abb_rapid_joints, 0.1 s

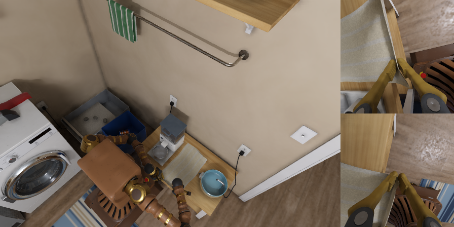R joints 117 92 38 139 -117 -82 -38, 250 -397 468, 0 -18 -98, -100 0 0, 1. L joints 57 -12 88 102 37 85 18, 253 -221 466, 24 -38 -89, -97 0 -26, 1. Torso joints 15. Camera -89 -499 1998, 46 34 -82, 65 -76 5
T_ROB_R: MoveAbsJ [117.5,92.0,37.5,139.4,-117.3,-82.2,-38.0], vmax, fine, tool0;
T_ROB_R: g_MoveTo 1.4;
T_ROB_L: MoveAbsJ [57.3,-12.4,87.6,101.8,37.1,85.3,17.6], vmax, fine, tool0;
T_ROB_L: g_MoveTo 1.5;
Set_torso [15.3];

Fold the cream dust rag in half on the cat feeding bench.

T_ROB_R: g_MoveTo 0.0;
T_ROB_L: MoveAbsJ [57.3,-12.4,87.6,101.9,37.2,85.3,17.6], vmax, fine, tool0;
T_ROB_L: g_MoveTo 0.0;
